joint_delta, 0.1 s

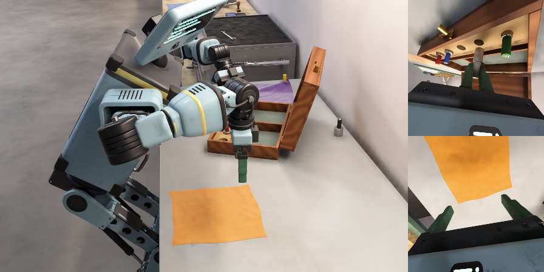R joints 31 108 19 114 114 -97 29, 387 -440 163, 0 0 -100, 0 100 0, 110. L joints 112 74 -70 137 94 -52 2, 432 174 100, 34 -64 -69, 88 47 0, 14. Torso joints 324. Base. Camera 302 -1460 794, -1 88 -47, 100 -1 -4

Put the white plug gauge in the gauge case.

L493503497504492506499486
